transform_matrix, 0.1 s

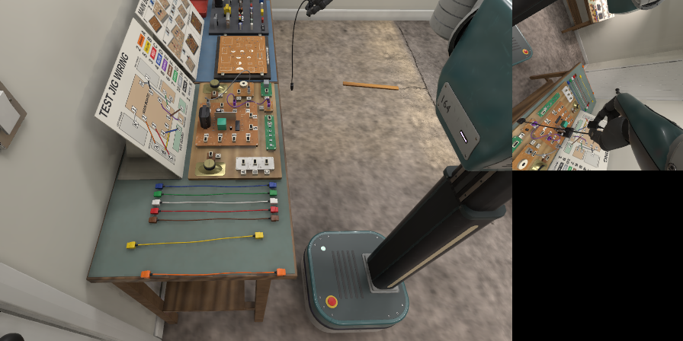R 287 -435 1138, 62 1 -79, 0 100 1, 2, tips 17 36 124, 16 61 125, 7 45 63, -10 42 56, -22 42 51. Base. Camera 455 369 1550, -3 -57 -82, -100 3 1
matrix: -0.786 -0.001 0.618 0.287 0.004 1.000 0.008 -0.435 -0.618 0.009 -0.786 1.138; gripper: 0.002; thumb: 0.017 0.036 0.124; index: 0.016 0.061 0.125; middle: 0.007 0.045 0.063; ring: -0.010 0.042 0.056; little: -0.022 0.042 0.051
base: 0.000 0.000 0.000

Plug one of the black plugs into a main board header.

matrix: -0.769 0.007 0.639 0.269 0.008 1.000 -0.002 -0.452 -0.639 0.004 -0.769 1.113; gripper: 0.000; thumb: 0.019 0.058 0.115; index: 0.020 0.037 0.115; ring: -0.010 0.042 0.057
